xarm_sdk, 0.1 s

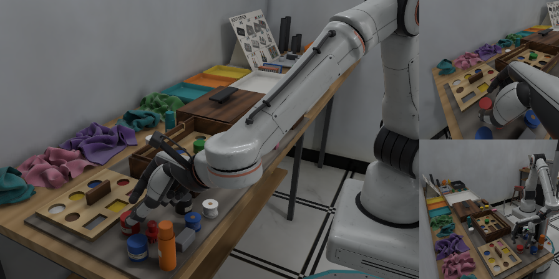R 560 399 68, 56 33 -76, 51 -86 0, 31, tips 21 30 177, 22 103 178, 9 61 105, -14 57 93, -30 55 84. Camera 150 904 536, 38 -81 -44, -90 -43 1
arm.set_servo_cartesian([559.8, 399.4, 68.2, 179.8, -40.3, 31.0])
arm.set_gripper_position(192)
arm.move_thumb(21.3, 30.0, 176.8)
arm.move_index(21.6, 102.8, 177.7)
arm.move_middle(8.9, 61.4, 105.3)
arm.move_ring(-14.5, 56.8, 93.4)
arm.move_little(-30.2, 55.4, 84.4)

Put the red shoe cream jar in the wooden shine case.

arm.set_servo_cartesian([560.3, 398.3, 63.3, 179.7, -40.8, 32.1])
arm.set_gripper_position(193)
arm.move_thumb(21.4, 30.1, 176.8)
arm.move_index(21.4, 102.4, 178.1)
arm.move_middle(8.8, 61.4, 105.4)
arm.move_ring(-14.0, 56.6, 92.9)
arm.move_little(-29.9, 55.4, 84.4)
